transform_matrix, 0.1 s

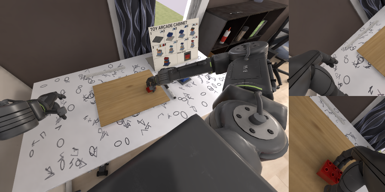R 470 -327 737, -1 0 -100, 100 -5 -1, 44, tips 13 11 104, 20 67 105, 5 68 105, -8 34 56, -18 33 51. L 478 122 904, 17 -3 -99, -97 17 -17, 81, tips 12 8 104, 20 -86 105, 5 -87 105, -9 -34 55, -18 -33 50. Base. Head -33 55. Camera 114 -40 1288, 48 -32 -82, -55 -84 0
right matrix: 0.047 0.999 -0.006 0.470 0.999 -0.047 0.000 -0.327 0.000 -0.006 -1.000 0.737; gripper: 0.044; thumb: 0.013 0.011 0.104; index: 0.020 0.067 0.105; middle: 0.005 0.068 0.105; ring: -0.008 0.034 0.056; little: -0.018 0.033 0.051
left matrix: -0.170 -0.971 0.169 0.478 -0.986 0.167 -0.031 0.122 0.002 -0.172 -0.985 0.904; gripper: 0.081; thumb: 0.012 0.008 0.104; index: 0.020 -0.086 0.105; middle: 0.005 -0.087 0.105; ring: -0.009 -0.034 0.055; little: -0.018 -0.033 0.050
base: 0.000 0.000 0.000
head: -0.578 0.953

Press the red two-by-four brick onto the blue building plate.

right gripper: 0.035; thumb: 0.013 0.015 0.104; index: 0.020 0.062 0.105; middle: 0.005 0.063 0.105
left matrix: -0.170 -0.971 0.169 0.478 -0.985 0.167 -0.032 0.122 0.002 -0.172 -0.985 0.904; thumb: 0.013 0.008 0.104; index: 0.020 -0.085 0.105
